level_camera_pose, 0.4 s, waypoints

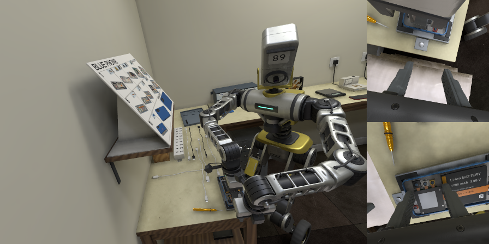R 102 582 524, 0 100 0, -3 0 100, 49. L 133 578 420, -1 94 34, 100 0 3, 50. Base. Camera 612, -7 41 91, 99 17 0
R525645381500600500497500600049 L533644355499594534600500503050 B500500500

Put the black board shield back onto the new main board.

R528644381500600500497500600003
